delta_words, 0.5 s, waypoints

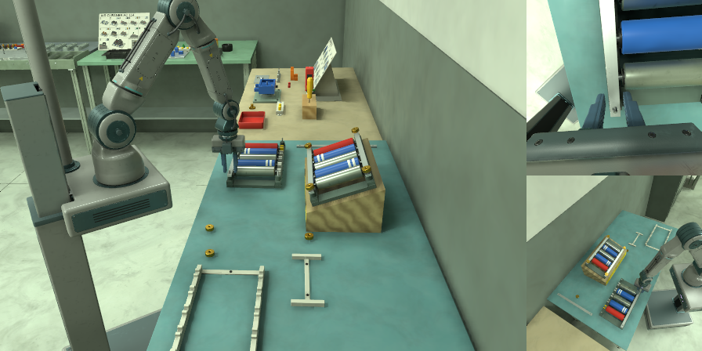R -138 728 1474, 0 100 0, 100 0 -7, 26. Base. Camera 1637, -1 46 89, 100 3 0

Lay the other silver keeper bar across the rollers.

R right 39 up 38 away 27 tipaway 0 B500500500
